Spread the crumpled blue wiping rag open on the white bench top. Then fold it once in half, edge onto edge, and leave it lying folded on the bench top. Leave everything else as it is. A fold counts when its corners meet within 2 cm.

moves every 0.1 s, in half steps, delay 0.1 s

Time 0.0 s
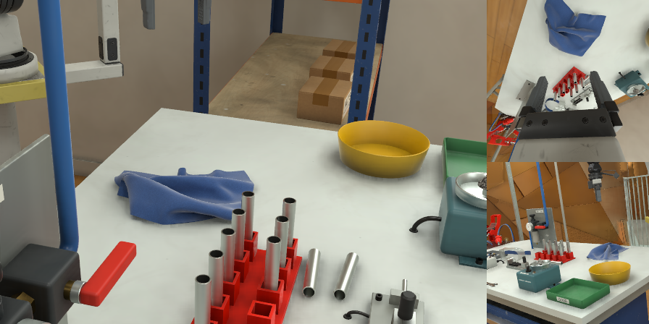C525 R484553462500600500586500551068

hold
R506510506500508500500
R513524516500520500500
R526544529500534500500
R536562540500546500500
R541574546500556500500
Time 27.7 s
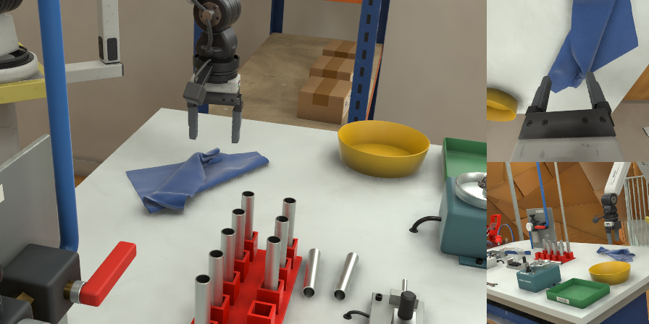C525 R497602481500600500400500507055

R497512527500416500500
R498512525500424500500
R498510521500442500500
R498506513500460500500
R498502506500478500500
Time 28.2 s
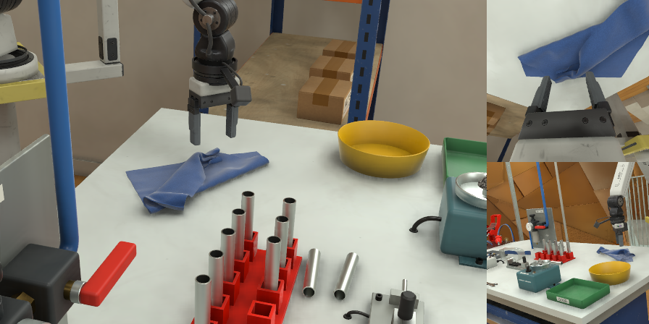C525 R496605488500600500418500443055

hold
R500500500
hold
hold
R502504501500518500473
R502506504500538500500
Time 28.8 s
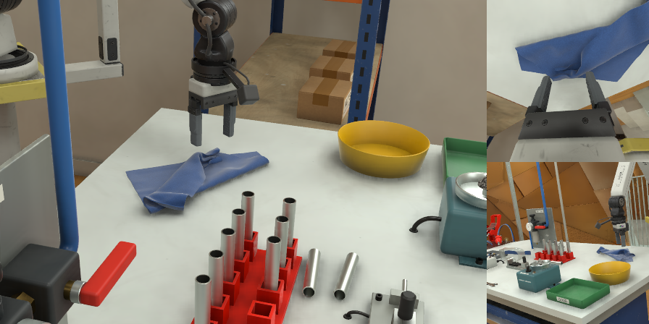C525 R496605489500600500424500435055

R504508505500560500500
R504510505500578500500
R503514507500588500500
R503514507500594500500
R504514508500596500500
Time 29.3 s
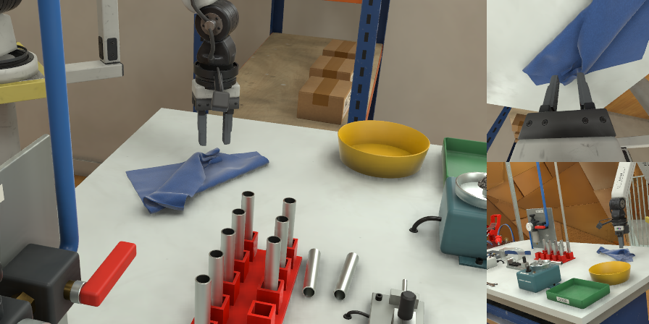C525 R497608490500600499401500485028

R504514508500594500500
R504514508500590500500
R503512507500582500500
R502510504500564500500
R502506504500544500500
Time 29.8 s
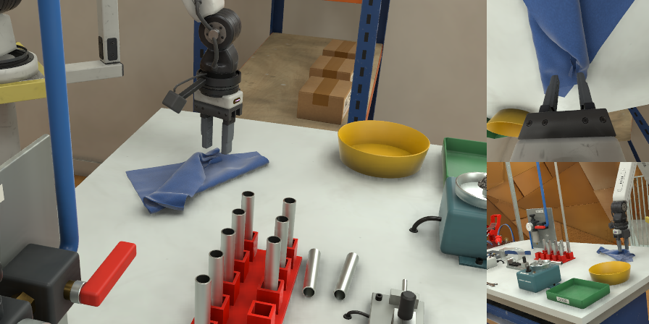C525 R498611492500600500421500561028

R502504501500524500500
hold
R500500500
hold
hold
R501510503500504500497
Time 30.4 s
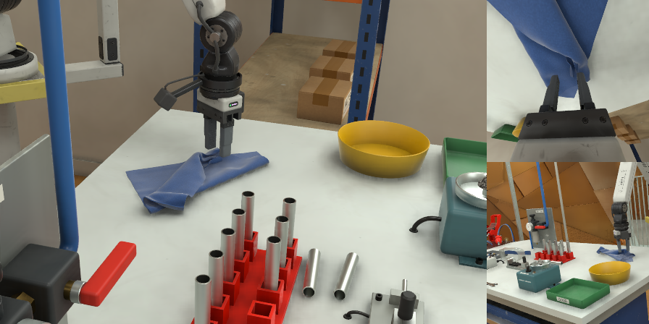C525 R498612492500600500435500576028

R501518506500506500500
R501522506500506500500
R501518503
R499516502
R499514502
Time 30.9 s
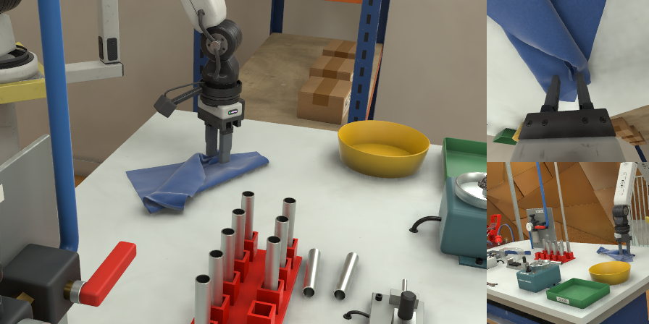C525 R498616493500600500438500578025

hold
R500504500
hold
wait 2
R500500500500500500497
R500500500500500500496
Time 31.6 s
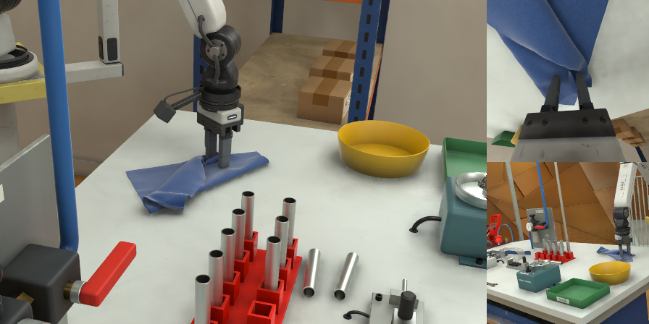C525 R498618493500600500438500578025

R501502498500500500497
hold
R500500500500500500497
hold
R500502500498500499497
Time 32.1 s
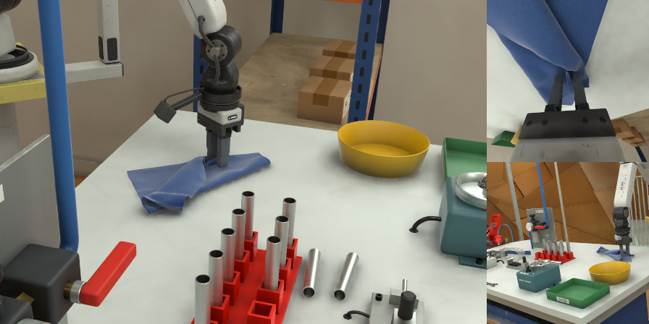C525 R498618493500600500438500578016

hold
R500500500500500500497
hold
R500502500500500500497
R500502500
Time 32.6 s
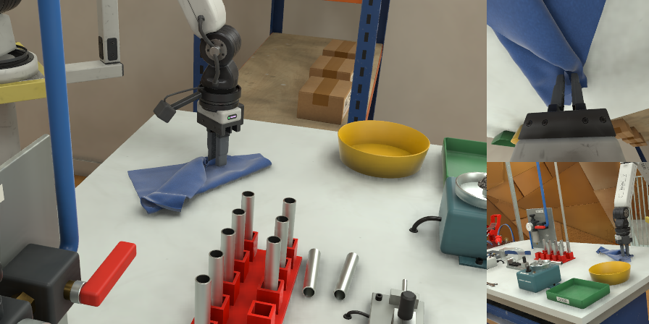C525 R498618493500600500438500578010

R500500500500500500497
hold
hold
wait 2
R500502500500500500508
hold
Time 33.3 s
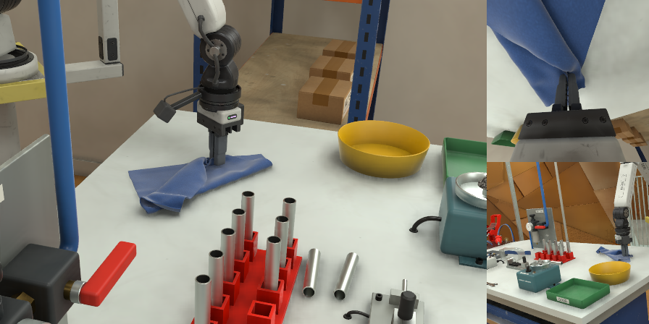C525 R498618493500600500438500578002

hold
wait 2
R508484491
R519466482
R535458466500504500500
R548462453500510500500
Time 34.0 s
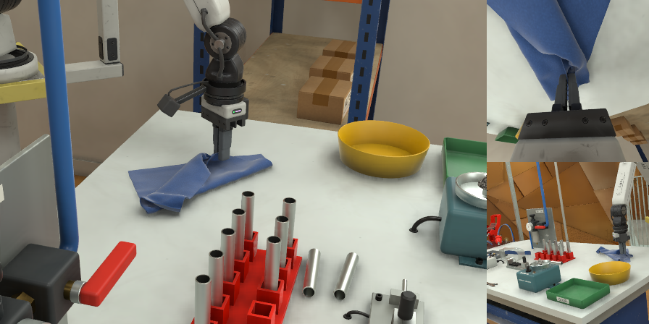C525 R501613491500600500438500578002

R558476442500516500500
R563488438500518500500
R564494437500518500500
R564498437498520499500
R563504438498526499500
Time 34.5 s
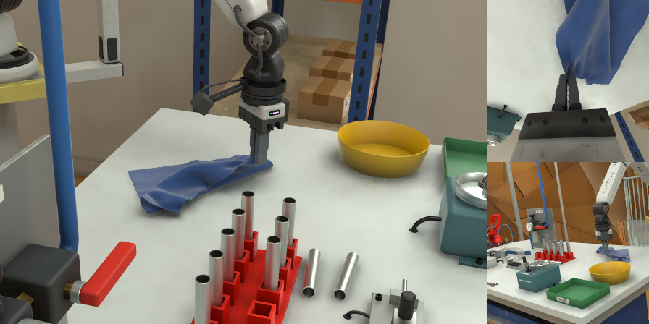C525 R516609476499600500450500586002

R561512440500530500500
R558520442500530500500
R551526448501528498500
R541528460499522497500
R529526471498514499500
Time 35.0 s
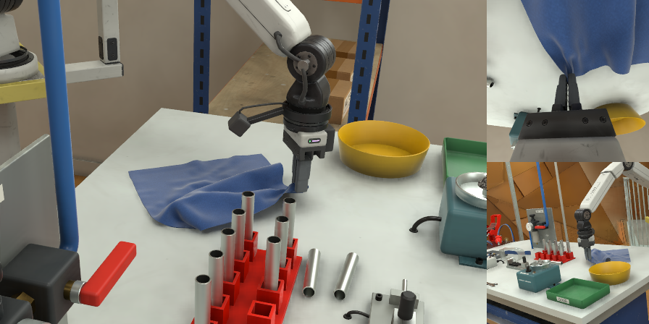C525 R531613461500600500473500596002

R514516486
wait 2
R500500500
hold
R500500500500500500540
R500500500500500500540
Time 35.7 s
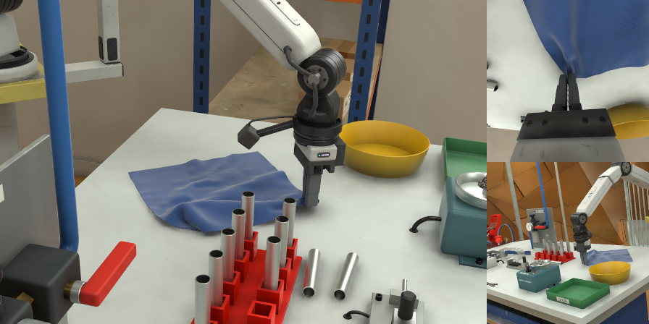C525 R533616458500600499477501597002

R500500500500500500539
hold
hold
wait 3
R504492498
R510480492
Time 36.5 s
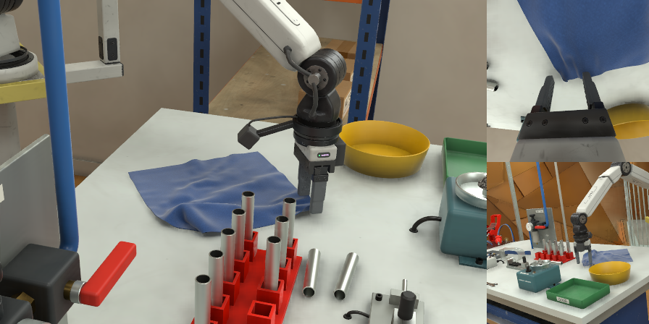C525 R533616458500600499477501597045

R509460487
R498440484
R472440481
R434466476
R410490469502498501500
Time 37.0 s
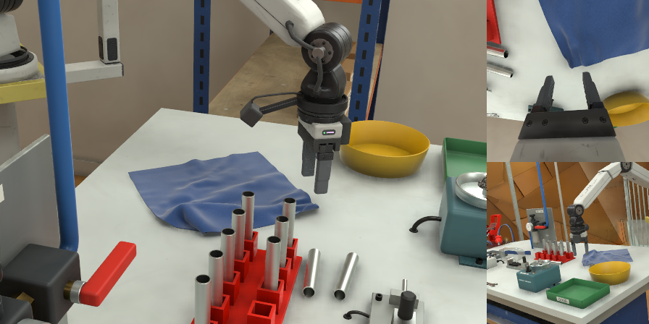C525 R533605455500600499476501597045

R401502468
R400504470500498500500
R400504470500498500500
R403504469500496500500
R408504472
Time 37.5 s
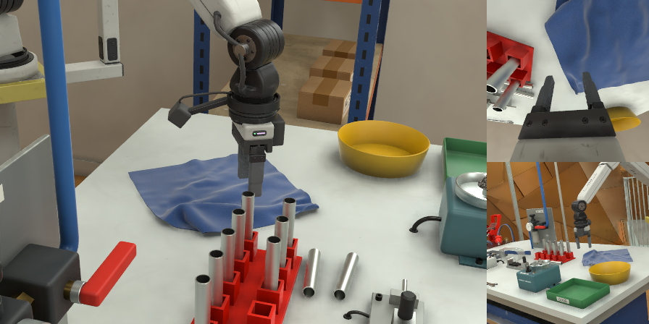C525 R508604447500600500475500597045

R422502477
R442502483
R464502488
R484502494
hold
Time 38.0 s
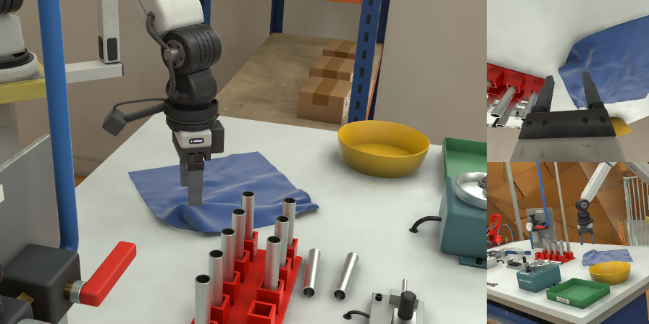C525 R490605442500600500474500596045

R500500500
hold
R500500500500502500485
R497504498500516500500
R492510494500534500500
R486516488500554500500
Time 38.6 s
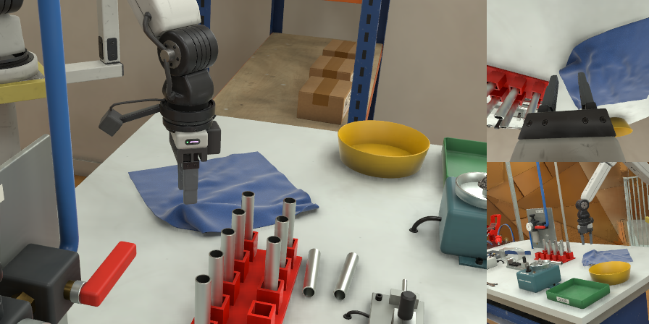C525 R489605441500600500478500597030

R483522486500568500500
R483526486500566500500
R487530491500554500500
R492538494500532500500
R497540498
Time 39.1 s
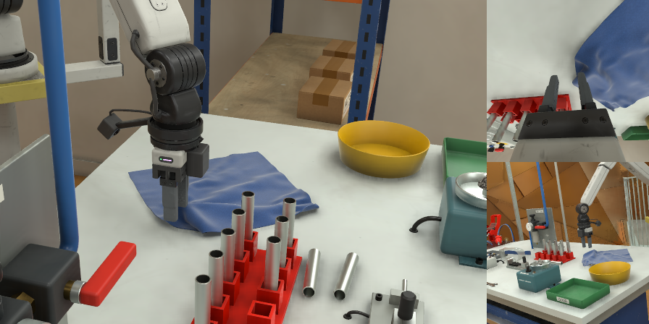C525 R486611438500600500529500596030

R498534499
R500524500
hold
hold
R500502500
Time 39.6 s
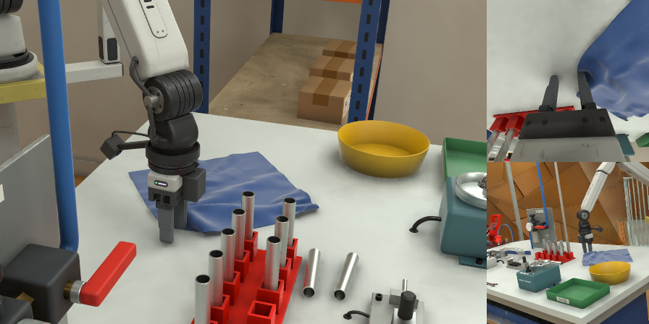C525 R485619438500600500534500594030

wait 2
R496502488
R492502476
R488502468
R488502468
R488502468
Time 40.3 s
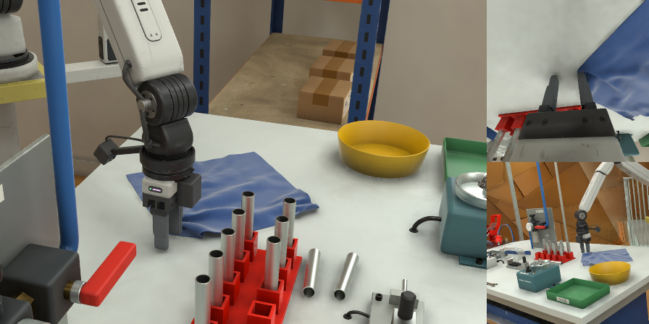C525 R484619433500600500533500594030

R490502472
R492502483
hold
hold
hold
R500484500
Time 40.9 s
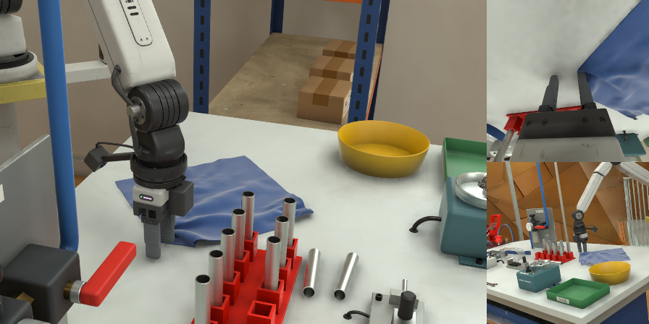C525 R482619429500600500533500594030

R500466500499498502500
R502456504500484500500
R504460512500466500500
R505470518500448500500
R504478519500436500500
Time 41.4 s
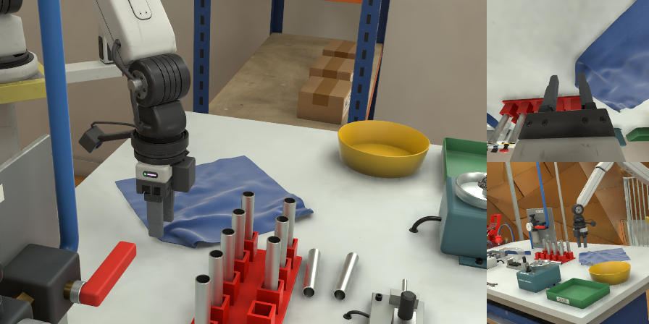C525 R482610430500600500518500598030

R503486517500444500500
R502492511500460500500
R501498506500480500500
hold
hold
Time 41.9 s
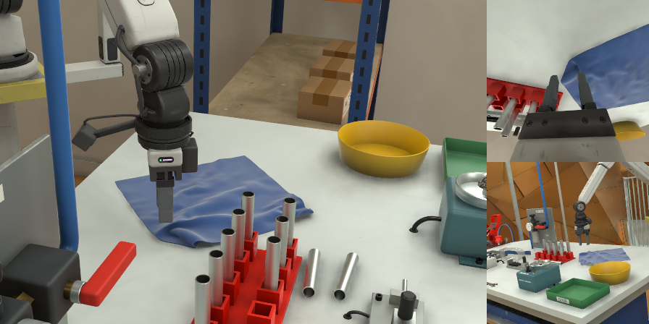C525 R483608433500600500482500598030

R503500502500520500508
R509502504500542500500
R514504507500566500500
R518506509500584500500
R519506510500594500500
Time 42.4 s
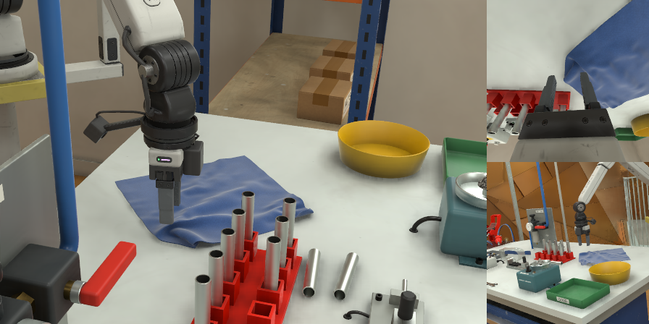C525 R485608434500600500516500599038

R519506510500596500500
R516506508500592500500
R516508506500588500500
R515514503500564500500
R517524499500530500500
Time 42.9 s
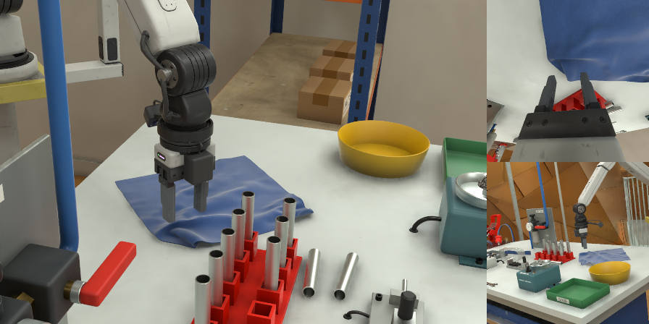C525 R490610436500600500582501557038

R514522497
hold
hold
hold
R496508502500500500497
R494518506
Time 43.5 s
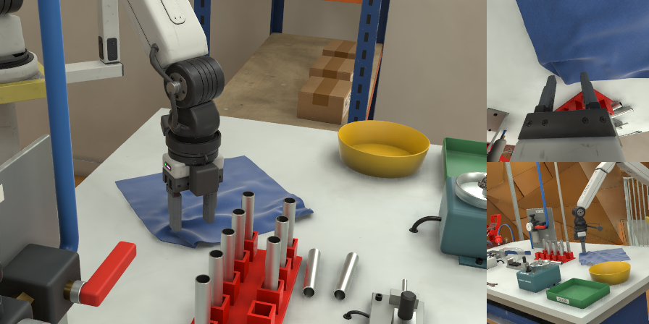C525 R492613436500600500586501551038

R494520506
R498518503
R500516500
R500514500
hold
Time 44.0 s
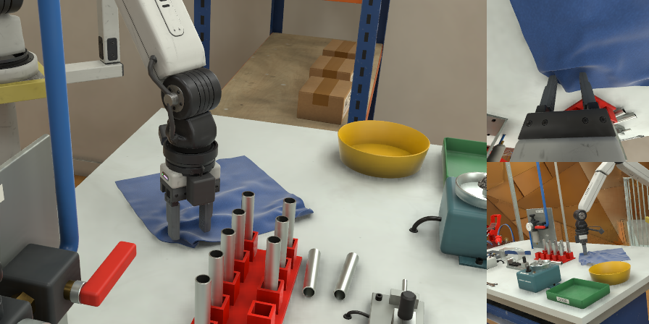C525 R491618437500600500586501551035

hold
R497502498500500500531
R493502496
R489502495
R489502495
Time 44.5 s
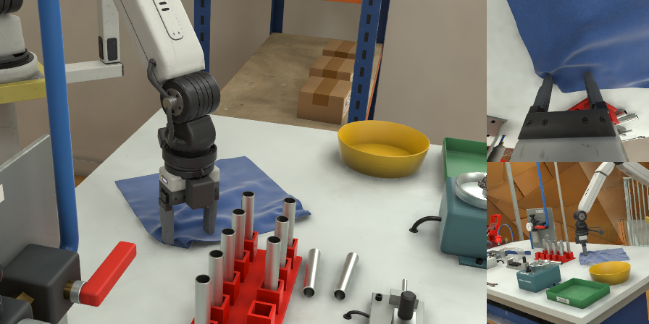C525 R490619436500600500586501551061

hold
hold
hold
R498490499
R498476499
R501470498
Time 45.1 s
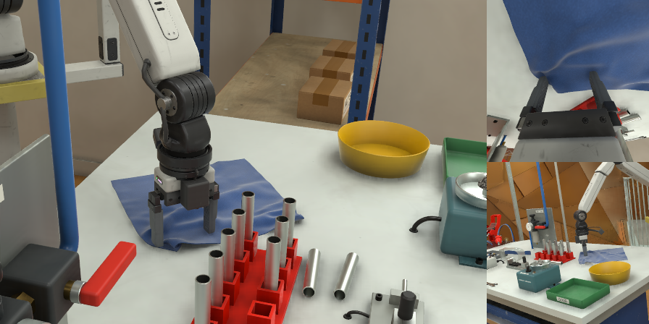C525 R489618436499600500586501551066

R500474500
R500484500
hold
hold
hold
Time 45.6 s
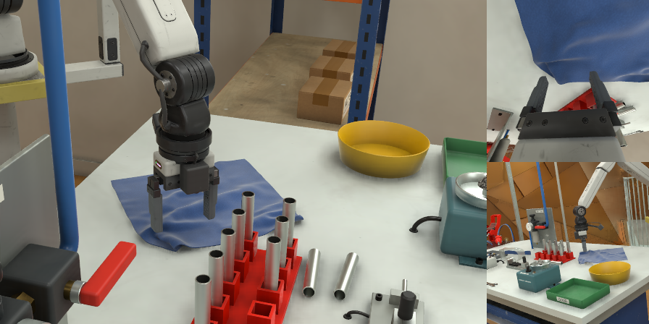C525 R489613436500600500586501551066

R485500490500490500464
R471502478500478500500
R454502467500466500500
R448502463500458500500
R454500467500462500500
R468500476500472500500
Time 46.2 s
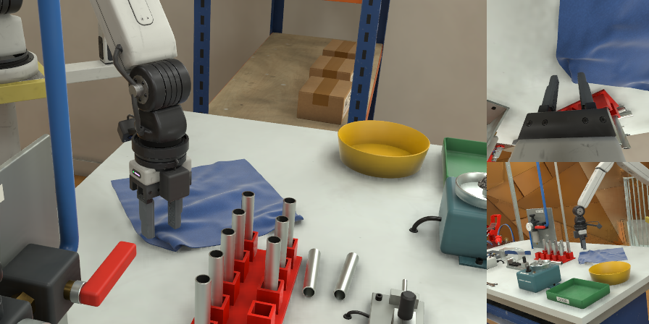C525 R481613430500600500573500568030

R483500486500486500500
hold
hold
hold
R497510501500496500500
R497520501500494500500
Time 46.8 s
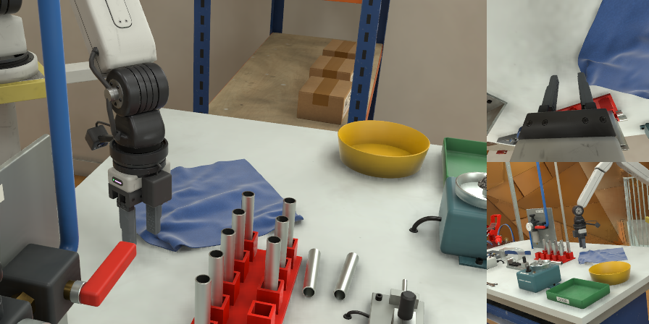C525 R476613426500600500564500577030

R498522499500494500500
R500518500
R500514500
R500512500
R500508500
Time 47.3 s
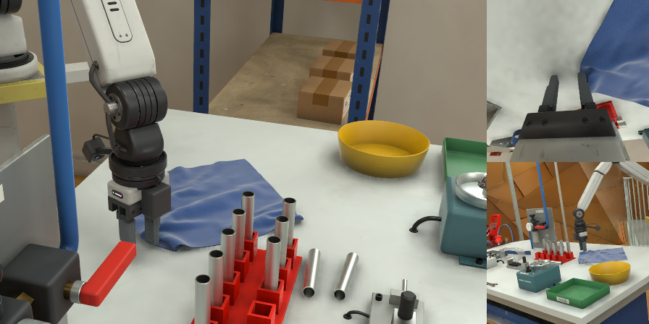C525 R476618426500600500561500580030

R500504500
hold
hold
R497502501500510500500
R494502501500522500500
R490502501500534500500
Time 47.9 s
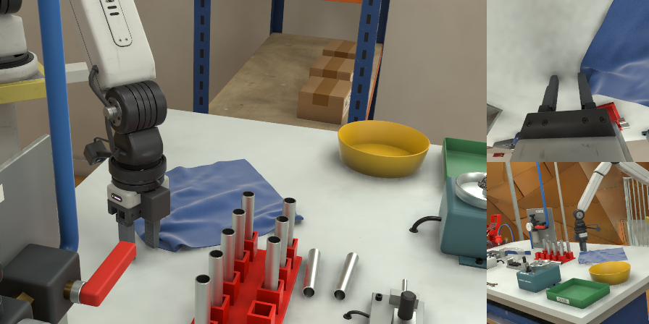C525 R475619426500600500564500577030

R486502503500542500500
R485502504500548500500
R487502506500552500500
R487502506500552500500
R487500506500552500500
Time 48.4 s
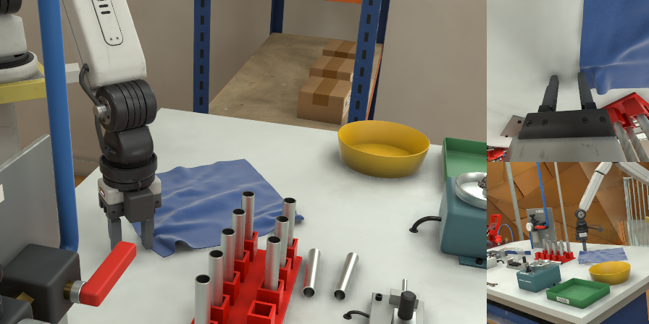C525 R473619427501600500589500546030

R488500507499552502500
R490502508499552502500
R492502509500548500500
R490502508500544500500
R493502507500536500500
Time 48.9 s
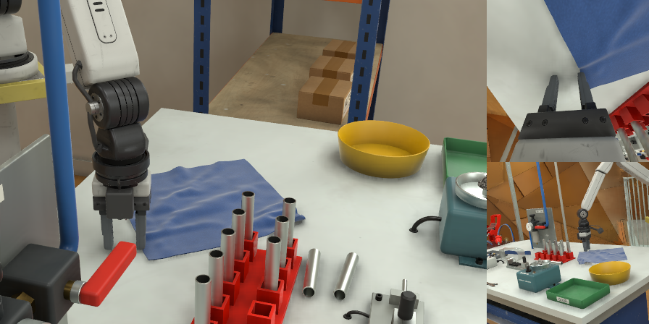C525 R470619429500600499600500503030

R494502506500526500500
hold
R500502500502504501500
hold
hold
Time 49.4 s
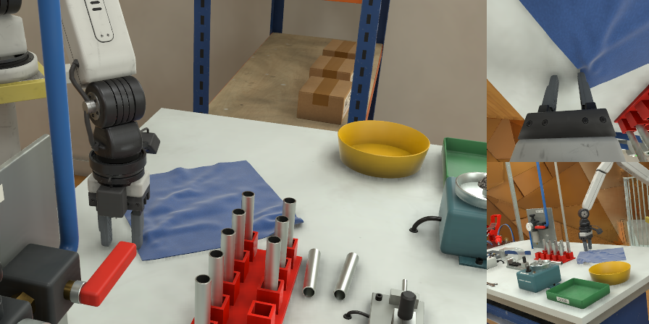C525 R469619430500600500599500487030

hold
R499478502500500500515
R499454504
R506430509
R519424515500502500500
R550440526500526500500
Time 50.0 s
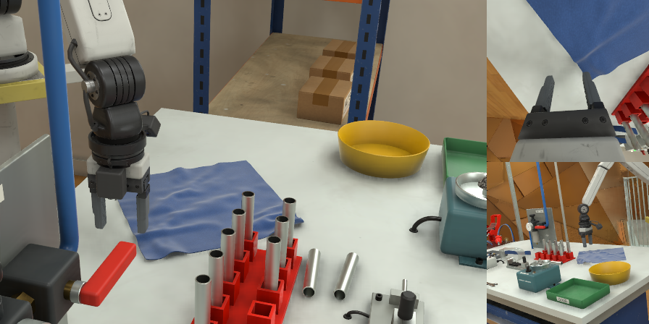C525 R469610431500600500599500486045

R579464536500550500500
R598484544500560500500
R604492545500560500500
R606498544500562500500
R607500542500562500500
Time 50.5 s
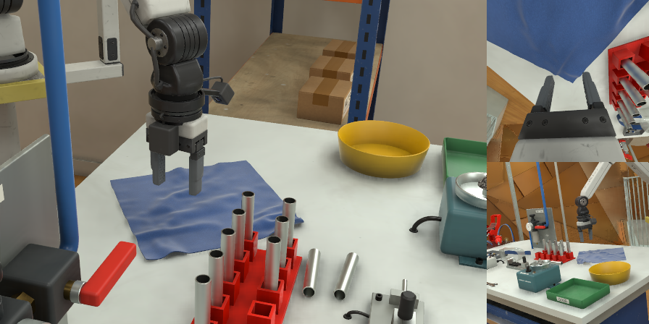C525 R489601440500600500587500450045

R606508539500556500500
R607516537501550498500
R604520535501548498500
R597520531500546500500
R575518524498536499500
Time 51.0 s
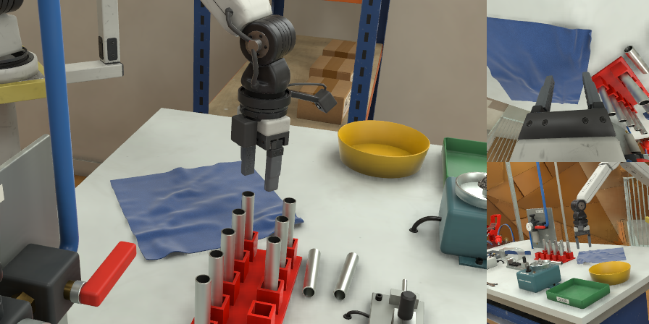C525 R516604450500600500553500415045

R554514517498526499500
R528506509
R511502502501504498500
R500500500
hold
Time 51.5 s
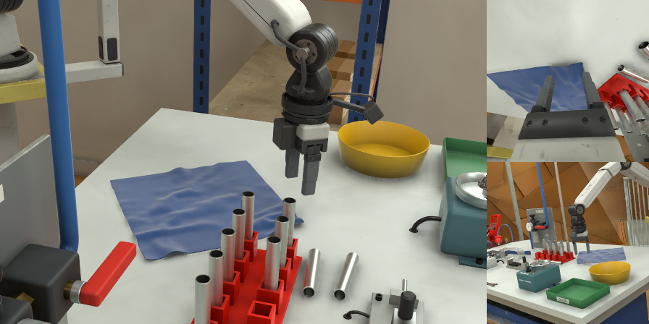C525 R529606454500600500535500406045

R498500499500500500500
hold
R499502502
R489516505500498500500
R481530511500496500500
R480538508500494500500
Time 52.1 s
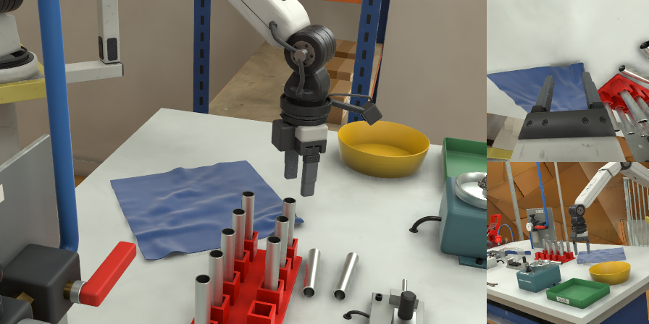C525 R528608455500600500536500407045

R487538506
R495534497
R502526489
R507518483
R508512481
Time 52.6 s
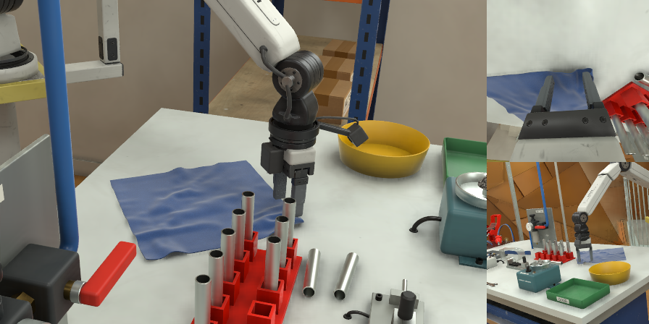C525 R525616455500600500538500407045

R507510483
R505508489
hold
R501502498
hold
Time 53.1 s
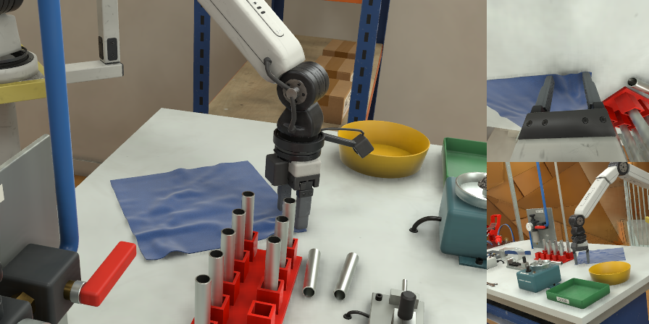C525 R527619451500600500538500407045

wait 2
R500482500500500500490
R499462502
R491440506500500500497
R479434517
R456450533500498500500
